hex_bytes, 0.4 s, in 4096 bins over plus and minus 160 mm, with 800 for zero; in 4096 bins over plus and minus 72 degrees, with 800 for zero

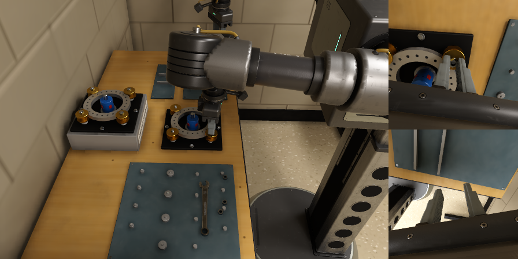R 97 567 1131, 0 100 0, -41 0 91, 36. L 57 668 723, 0 100 0, -19 0 -98, 12. Base. Camera 727, 0 68 73, 100 0 0

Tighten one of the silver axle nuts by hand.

800800800800800800AD480080080080080097CEB8800800800
